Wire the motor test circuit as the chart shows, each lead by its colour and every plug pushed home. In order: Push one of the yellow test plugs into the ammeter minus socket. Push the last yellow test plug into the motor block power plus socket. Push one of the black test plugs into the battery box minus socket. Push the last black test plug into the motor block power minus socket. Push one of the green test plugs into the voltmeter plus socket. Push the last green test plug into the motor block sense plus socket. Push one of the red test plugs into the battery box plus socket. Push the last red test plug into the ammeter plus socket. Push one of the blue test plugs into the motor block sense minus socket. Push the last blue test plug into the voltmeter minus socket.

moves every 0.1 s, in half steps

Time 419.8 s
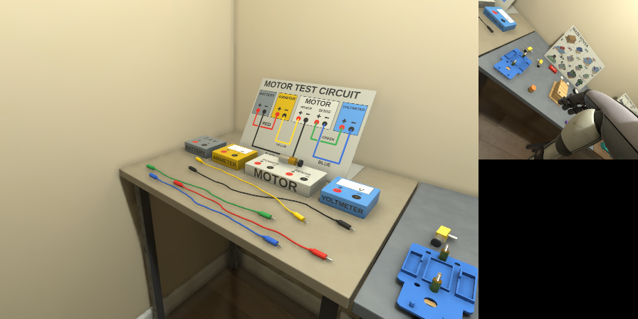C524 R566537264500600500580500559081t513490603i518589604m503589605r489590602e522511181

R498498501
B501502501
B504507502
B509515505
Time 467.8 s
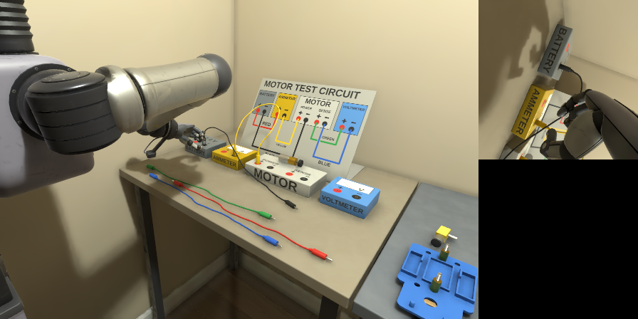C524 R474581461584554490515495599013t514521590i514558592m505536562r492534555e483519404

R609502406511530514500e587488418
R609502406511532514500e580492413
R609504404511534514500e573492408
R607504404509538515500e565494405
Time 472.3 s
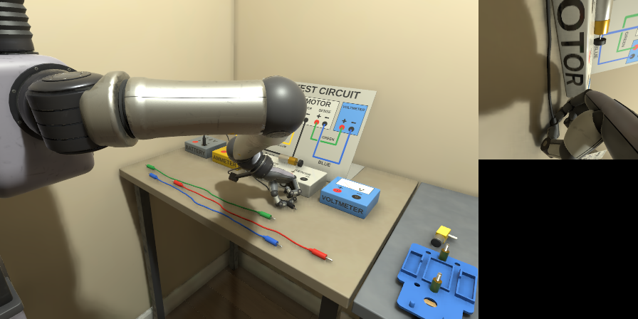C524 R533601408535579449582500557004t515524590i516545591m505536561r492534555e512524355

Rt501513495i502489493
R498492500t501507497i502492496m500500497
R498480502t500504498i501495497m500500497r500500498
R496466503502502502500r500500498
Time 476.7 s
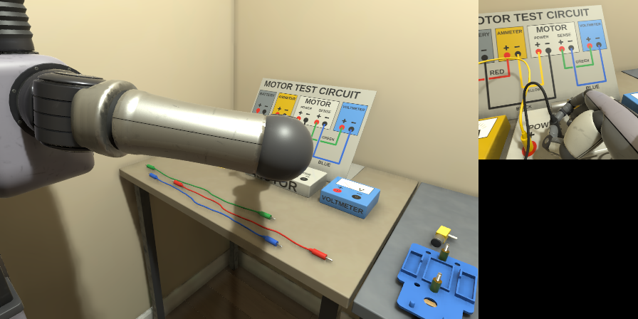C524 R523584449474559576595500532004t514526590i516546592m505538553r491536547e511534338

R498506500
R498506498
R500506498
R499506496
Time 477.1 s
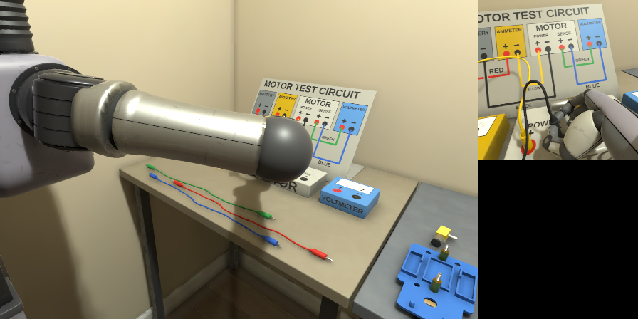C524 R523585449474559576595500533004t515526590i516546592m505538553r491536547e511535338

R501508494
Ri501493495
Rt499505497i502491494
Rt499507496i502490493
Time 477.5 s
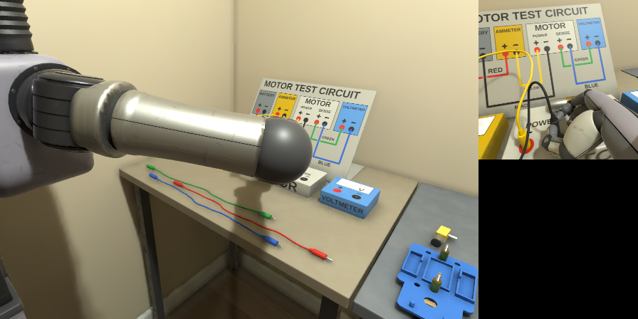C524 R524585448474559576595500533004t516526590i516546591m505538553r491536547e511535337

Rt499508496i502489493
Rt499509495i502488492
Rt499505497i501491494
Rt499503498i500493496
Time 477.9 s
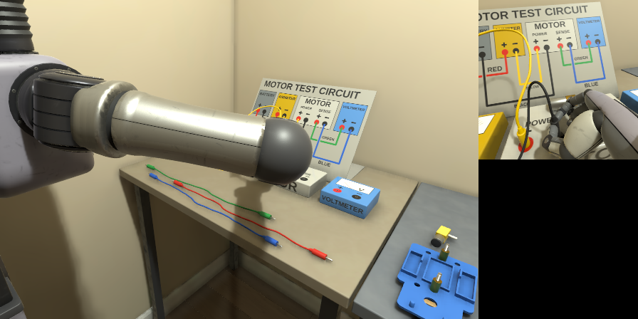C524 R524586448474559576595500532004t515526590i516546591m505538553r491536547e511535337

hold
Rt500505497i502491494
R498508498t500510495i503487491
R500516498t501512493i504485489
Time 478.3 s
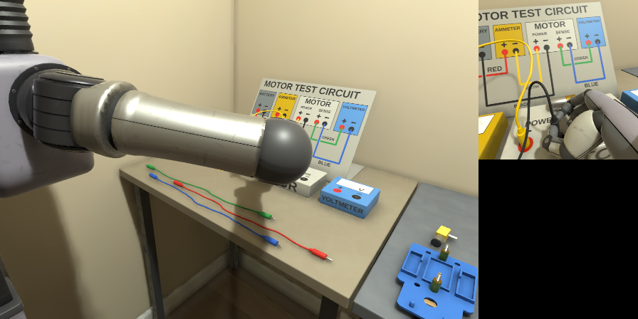C524 R524586448474559576595500532004t515526590i516546591m505538553r491536547e511535337

R500524498t501514492i504484488
R500526498t501516491i504482486
R498526498
R498524498i504483487
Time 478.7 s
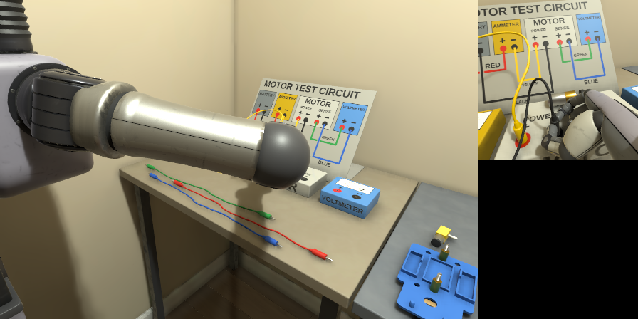C524 R524589448474559576595499533004t516526590i516546591m505538553r491536547e511537338

R498518500
R498520498
R498520498498500502500
hold
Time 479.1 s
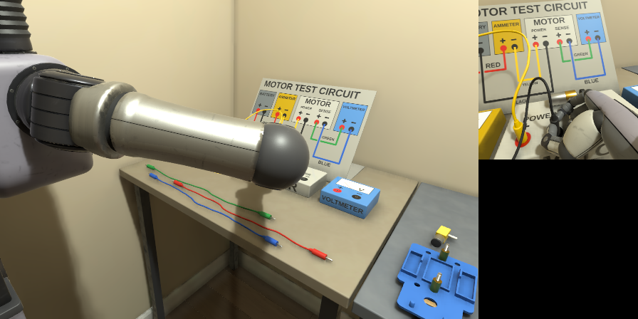C524 R524589448474559577594499533003t517526590i516546591m505538553r491536547e511537338

Rt500517490i503483488
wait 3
R498510500
R498504500t499513493i502487491
R498502500t500504498i501495497
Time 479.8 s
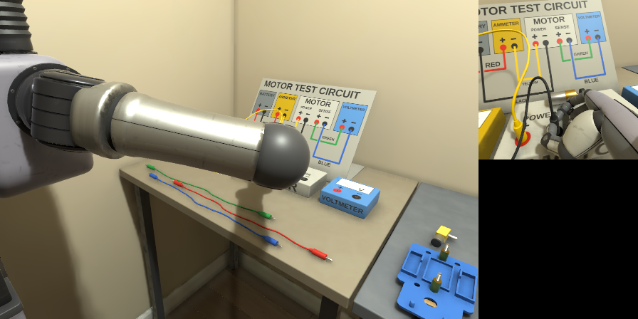C524 R524589448474559576594500533003t518526590i516546591m505538553r491536547e511537338

R498500500t500499500i500501500
R498498500t500497500i500502500
R500494498t500496501i500503500
R503488485t500495501i500504500
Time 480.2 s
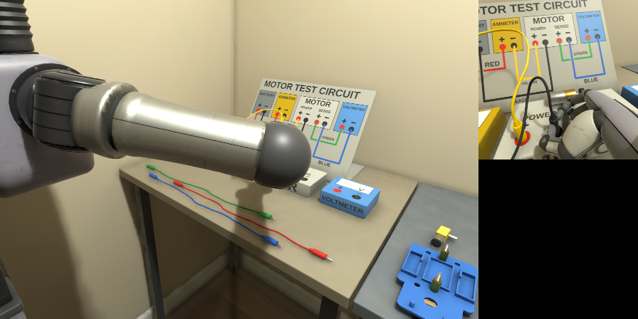C524 R524589448474559576595500533007t518524590i517548591m505538553r491536547e511536337

R507480470t498494501i499510500m500499504r500499504
R512474455493498497500t497498500i498508500m500498506r501498505
R515472447487494494500m500498506r501498505
R513476449476490490500m500500505r501499505
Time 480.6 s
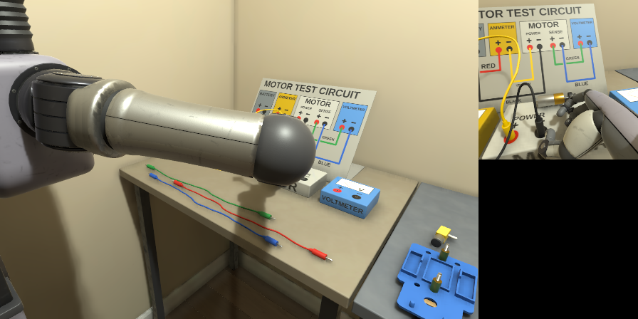C524 R526585440474563573594500534014t515520591i515557591m505536559r492534552e510532332

R508482456467486487500t499501500i499501500m500500504r500499504
R501488459461484485500
R495494460458482483500m500500502
R489498461456482483500
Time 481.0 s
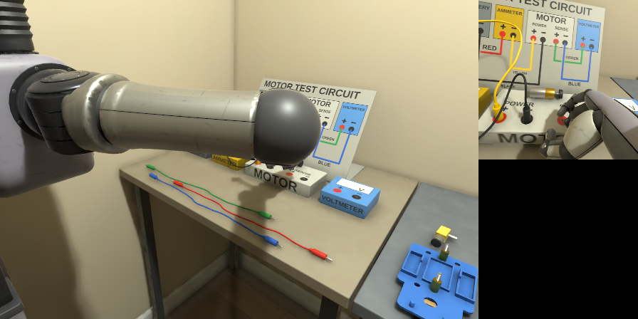C524 R527584432475579555591499542014t514521591i514558591m505536562r492534555e510524329

R487500462458482481500e497478492
R483500462458482481500
R483500460460482479500
R481500461459482477500
